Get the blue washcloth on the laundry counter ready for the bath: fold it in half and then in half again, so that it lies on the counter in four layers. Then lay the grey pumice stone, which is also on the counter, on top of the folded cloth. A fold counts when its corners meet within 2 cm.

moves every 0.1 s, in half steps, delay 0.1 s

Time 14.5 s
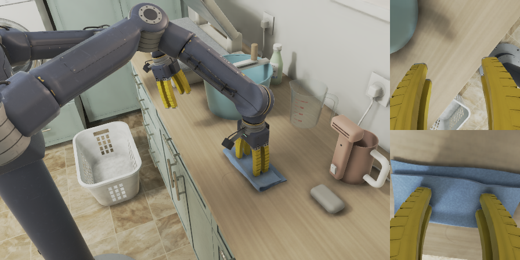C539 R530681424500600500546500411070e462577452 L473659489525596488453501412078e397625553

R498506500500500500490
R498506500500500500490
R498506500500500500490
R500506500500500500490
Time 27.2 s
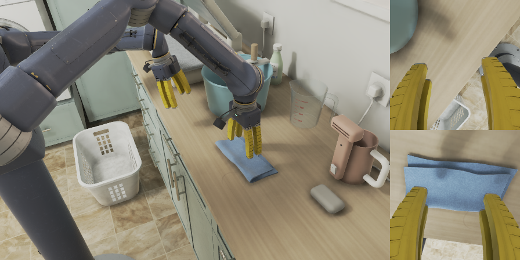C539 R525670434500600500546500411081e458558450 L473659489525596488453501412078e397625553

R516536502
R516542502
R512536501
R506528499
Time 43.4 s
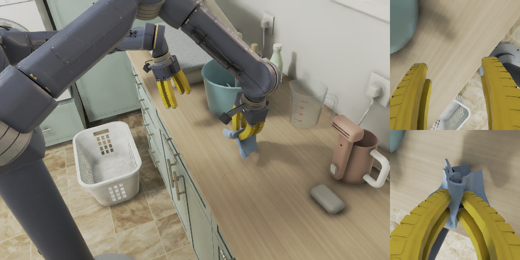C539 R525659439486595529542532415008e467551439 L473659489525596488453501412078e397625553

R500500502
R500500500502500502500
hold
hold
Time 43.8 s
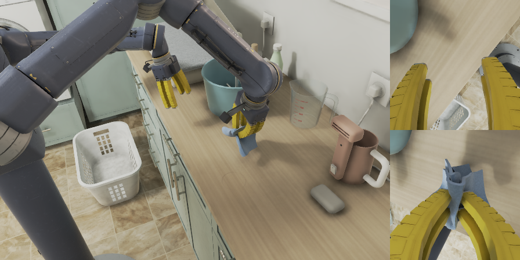C539 R525659439485594531542534416008e467551438 L473659489525596488453501412078e397625553

hold
hold
hold
hold
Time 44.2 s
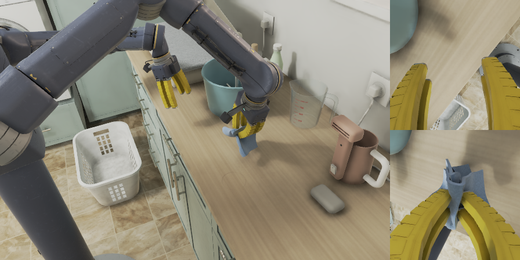C539 R525659439485594531542534416008e467551438 L473659489525596488453501412078e397625553

hold
hold
R500502500502500500500
R504508491513500505500e525512481
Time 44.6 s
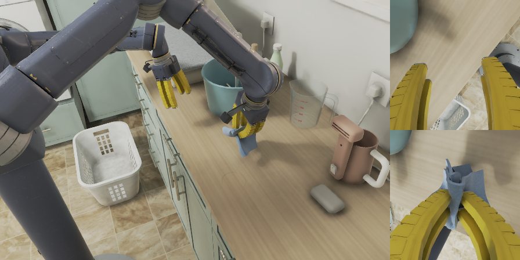C539 R525659439485594531542535416008e467551438 L473659489525596488453501412078e397625553

R508518481524500512500e548526460
R514524476529500515500e559536446
R512524476529500515500e560542444
R514524473527500514500e556546445
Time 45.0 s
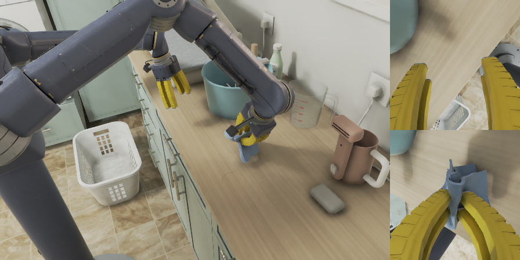C539 R527663435477586546538552423008e476556431 L473659489525596488453501412078e397625553

R516528467524500512500e551552448
R519532463521502509500e543560456
R519534459517502508500e537568463
R519530459513500507500e530564468
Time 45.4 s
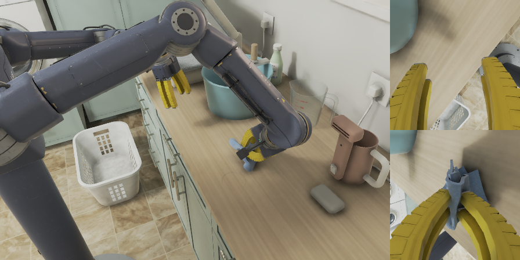C539 R530668429471576559534565432008e486567420 L473659489525596488453501412078e397625553

R519524459509500504500e523554470
R519520459506500501500e518546473
R519516463504500501500e515540479
R511508478e507524487
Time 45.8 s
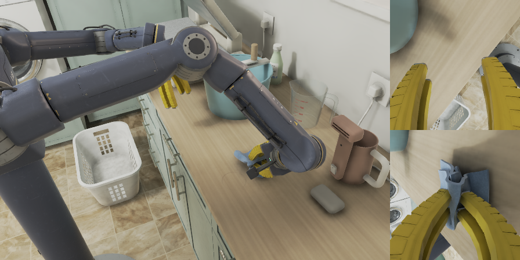C539 R535674419468570564531571437008e492580413 L473659489525596488453501412078e397625553

hold
hold
hold
R493478513505500503500e493496513
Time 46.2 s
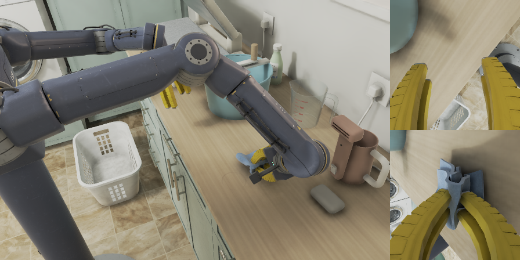C539 R535675417468570564531572438008e493583412 L473659489525596488453501412078e397625553

R488456526511500507500e488494526
R484450533511500505500e486488527
R482454535511500507500e487480522
R478464544513500507500e486488526
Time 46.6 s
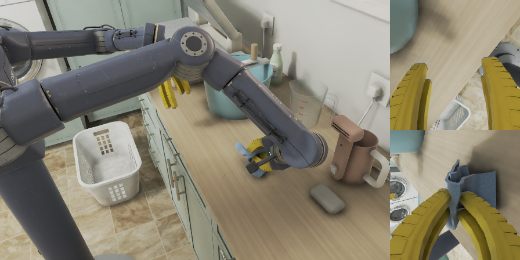C539 R533666423466565568529576442008e490581417 L473659489525596488453501412078e397625553

R474474553515500507500e483496531
R470480559513500507500
R473484555513500507500
R484490535
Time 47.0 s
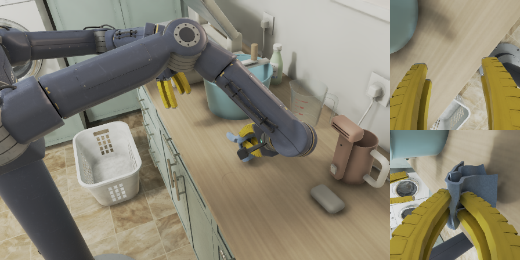C539 R527660434464556574525583449008e486578424 L473659489525596488453501412078e397625553

R495498511
hold
hold
hold
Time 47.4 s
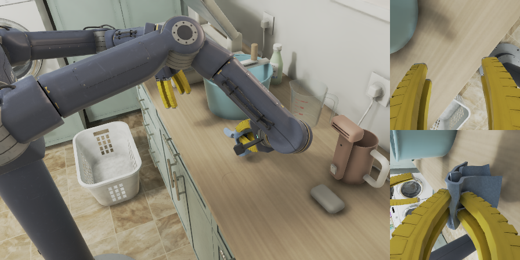C539 R526659437463554575524584451008e485578426 L473659489525596488453501412078e397625553

hold
hold
hold
hold
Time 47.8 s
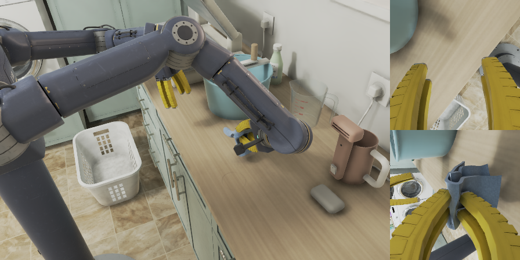C539 R526660437463554575524584451008e485578426 L473659489525596488453501412078e397625553

hold
hold
hold
hold
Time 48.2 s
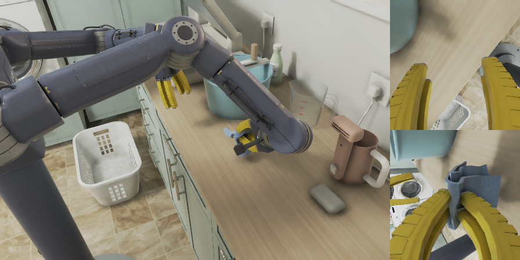C539 R526660437463554575524584451008e485578425 L473659489525596488453501412078e397625553

hold
hold
hold
hold
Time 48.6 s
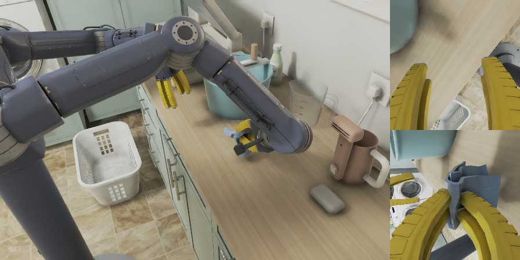C539 R526660437463554575524584451008e485578425 L473659489525596488453501412078e397625553

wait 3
R500516500
R501530496
R507528485
R514516473
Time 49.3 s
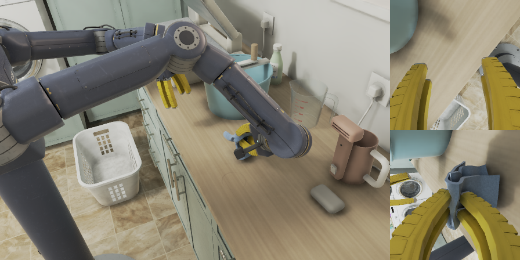C539 R526664437463554575524584451008e485581425 L473659489525596488453501412078e397625553

R516510465
R516508465
R518508465500500498500
R519508463497500497500
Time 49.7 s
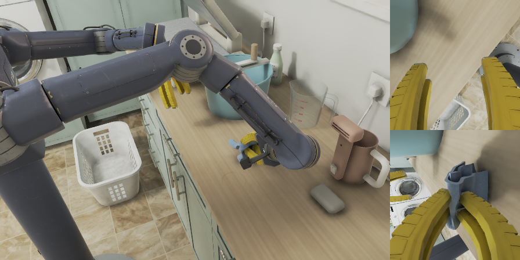C539 R529666429463554575524584451008e489584419 L473659489525596488453501412078e397625553

R519508463495500497500
R516510467495500497500
R511506480496500499500
R503502495
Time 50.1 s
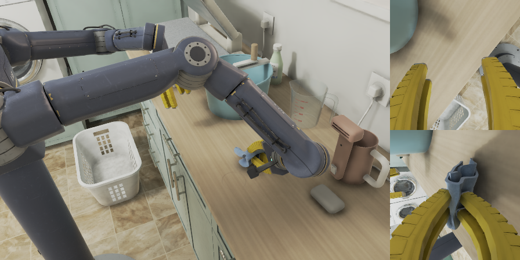C539 R533668422464558573526582449008e492586414 L473659489525596488453501412078e397625553

hold
R500500500
hold
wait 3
R508510483497500497500e504504491
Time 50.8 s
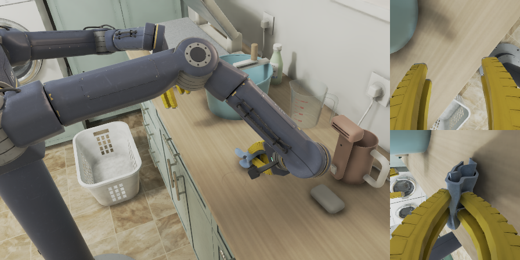C539 R533668421464558573526581448008e492586414 L473659489525596488453501412078e397625553

R518520467491500496500e508512483
R519524459489500495500
R519522463491500494500
R516518467491500494500
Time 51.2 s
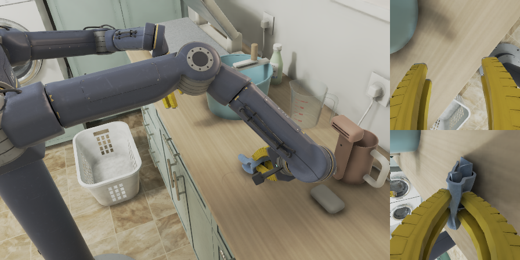C539 R536671416465563569528578443008e493589411 L473659489525596488453501412078e397625553

R515516469491500496500
R508510481
R504504493
hold
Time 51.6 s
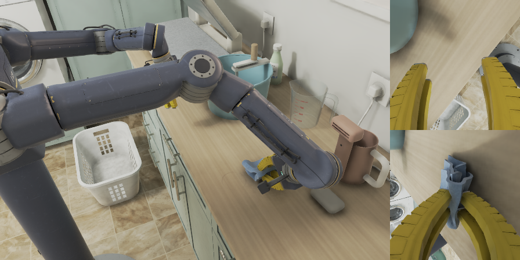C539 R539675409467568566530573439008e494592409 L473659489525596488453501412078e397625553

hold
R502498502500508500500
R503496503500514500500
R503496503500516500500
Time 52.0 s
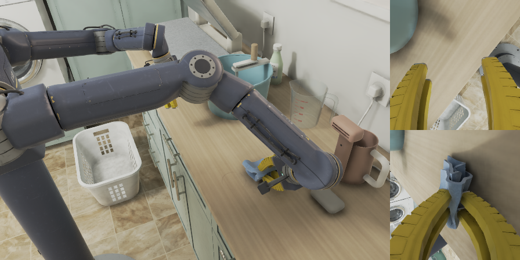C539 R539675409469568566529573438008e494592409 L473659489525596488453501412078e397625553

R504498501500516500500
R503498503500516500500
R503498503500514500500
R502500500500508500500
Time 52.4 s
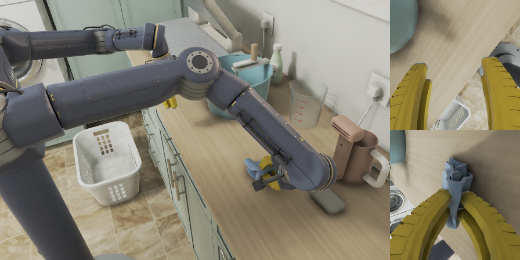C539 R540674410476568569522573436008e493591413 L473659489525596488453501412078e397625553

R500500500500504500500
R500500500
hold
R500500500500500500540
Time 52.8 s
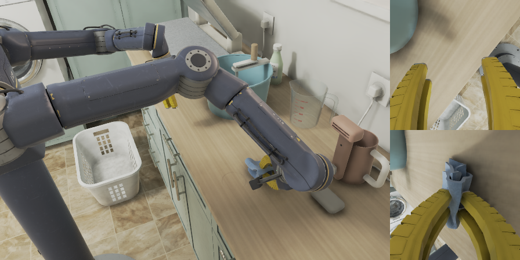C539 R541674410480568570519573434008e492591414 L473659489525596488453501412078e397625553

R500500498500500500540
R501500496500500500540
R501500496500500500540
R500500498498500500540
R501498496484500496540
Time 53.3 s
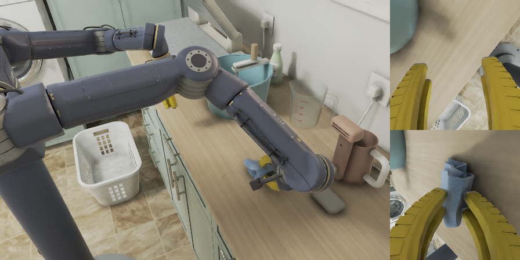C539 R541674409480568570519573434024e492591413 L473659489525596488453501412078e397625553

R502498492469500491540
R502496490461500489540
R505498489459500489539e461506565
R505496487459500489500
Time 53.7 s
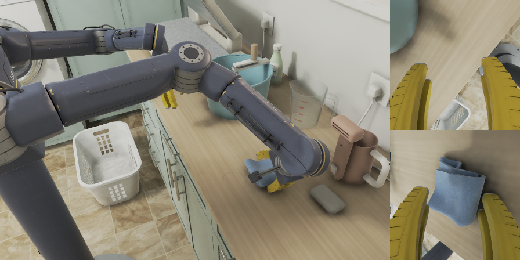C539 R541673408483579559522561424078e487592423 L473659489525596488453501412078e397625553

R503488486459500489500
R503466486462500487500
R505446485466500488500
R515440479470498487500
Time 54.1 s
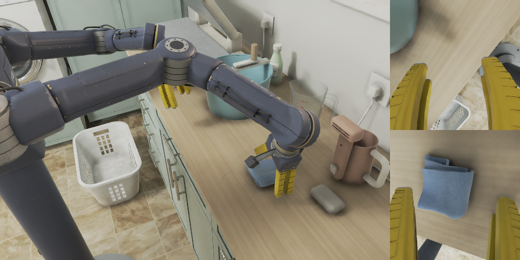C539 R542671405490594532526534409110e478593436 L473659489525596488453501412078e397625553

R527450473477496483500
R544466461488494473500
R553480455497490467500e509502490
R538492468501492478500
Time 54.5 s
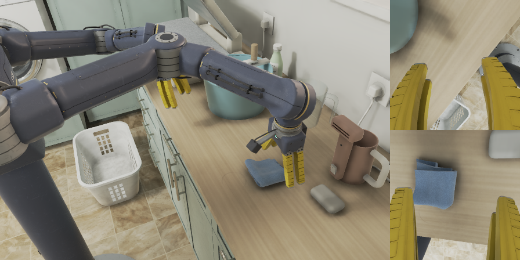C539 R548659399506599513531510406110e474592441 L473659489525596488453501412078e397625553

hold
hold
hold
hold
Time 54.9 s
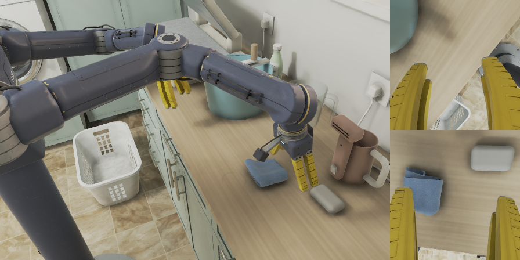C539 R553657395515598514536508407110e476592439 L473659489525596488453501412078e397625553

Re500472498
Re503446495
Re504436491
Re505436487
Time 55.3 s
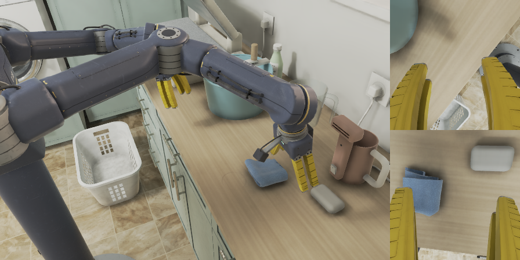C539 R553658394515598514536508407110e476586439 L473659489525596488453501412078e397625553

Re506438483
Re507440479
Re505440477
R498500502498496500460e505444477
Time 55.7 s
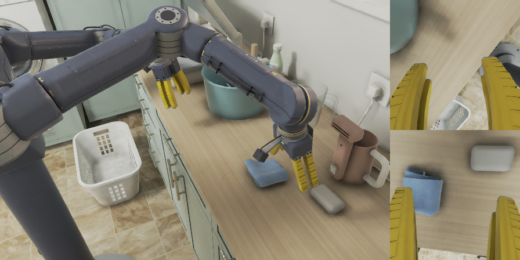C539 R553658395515598514536508407110e478573435 L473659489525596488453501412078e397625553

R484502517494474501460e493460494
R470506534489450504460e482478516
R462508543485436505500e475488527
R462510543485434505500e473490529
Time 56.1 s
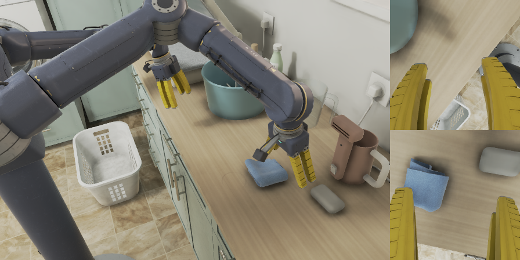C539 R549658398512599512553504416110e476564434 L473659489525596488453501412078e397625553

R462510541485436503460e471490528
R462508541485436503460e468490532
R462508541485436505460e468492532
R462510541485436505467e467490529
